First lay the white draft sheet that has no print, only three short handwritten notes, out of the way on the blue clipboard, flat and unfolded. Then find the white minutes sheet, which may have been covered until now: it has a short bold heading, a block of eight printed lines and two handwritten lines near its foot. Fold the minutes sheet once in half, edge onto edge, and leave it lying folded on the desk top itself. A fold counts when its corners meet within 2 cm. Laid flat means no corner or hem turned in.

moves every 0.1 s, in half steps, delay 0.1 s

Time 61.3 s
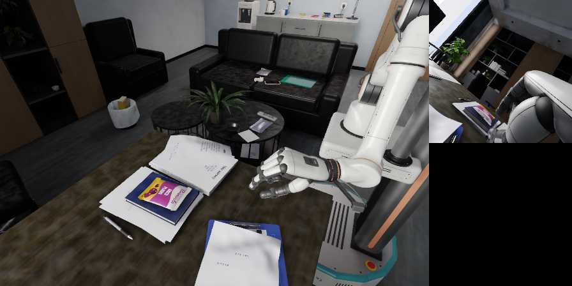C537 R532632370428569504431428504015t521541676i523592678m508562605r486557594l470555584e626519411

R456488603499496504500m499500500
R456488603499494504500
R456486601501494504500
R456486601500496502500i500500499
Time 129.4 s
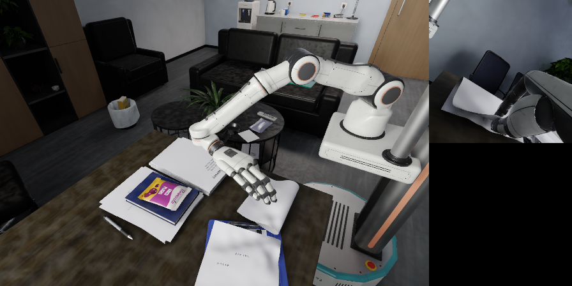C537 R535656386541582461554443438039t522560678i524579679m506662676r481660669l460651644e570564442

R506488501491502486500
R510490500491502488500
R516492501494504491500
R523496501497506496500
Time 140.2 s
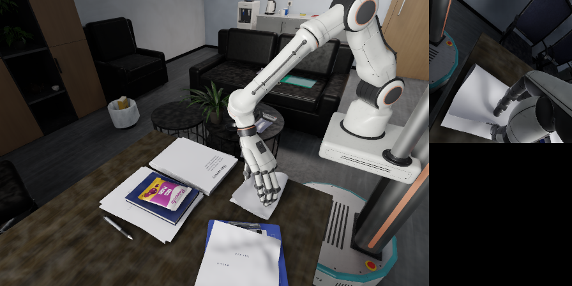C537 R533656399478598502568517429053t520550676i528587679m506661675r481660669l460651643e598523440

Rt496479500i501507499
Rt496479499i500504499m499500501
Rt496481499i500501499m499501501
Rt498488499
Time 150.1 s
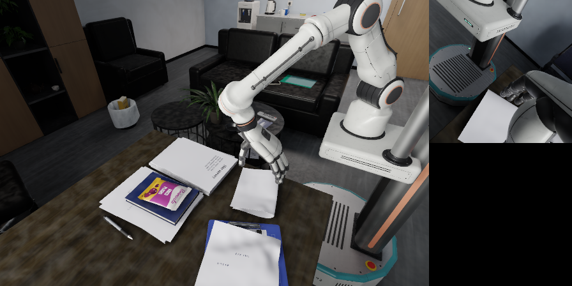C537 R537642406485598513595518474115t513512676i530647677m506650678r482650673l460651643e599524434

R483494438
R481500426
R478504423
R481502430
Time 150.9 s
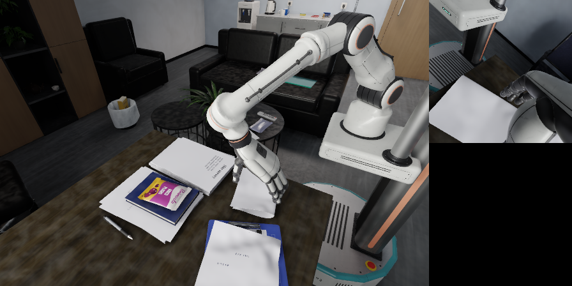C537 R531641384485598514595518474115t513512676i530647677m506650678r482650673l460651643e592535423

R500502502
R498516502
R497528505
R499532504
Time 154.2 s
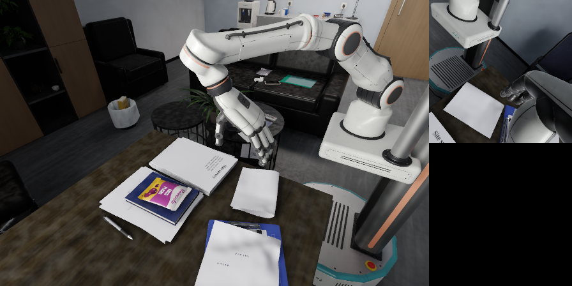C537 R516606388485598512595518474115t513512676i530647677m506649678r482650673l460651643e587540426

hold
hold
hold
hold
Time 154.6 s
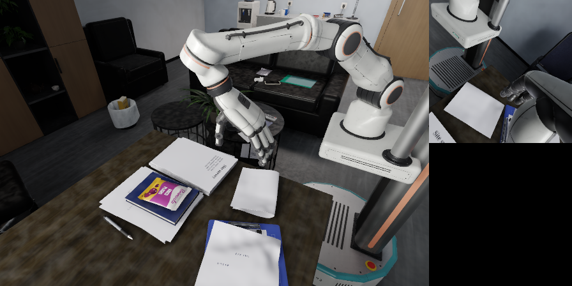C537 R516606388485598513595518474115t513512676i530647677m506649678r482650673l460651643e587540426

hold
hold
hold
hold
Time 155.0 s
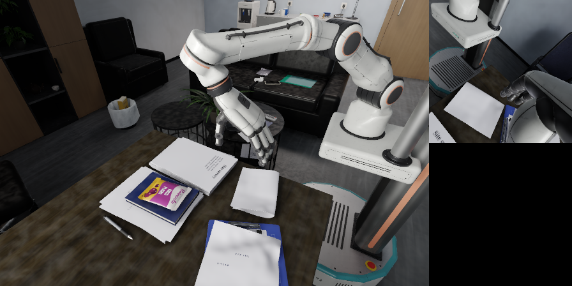C537 R516606388485598513595518474115t513512676i530647677m506649678r482650673l460651643e587540426

done
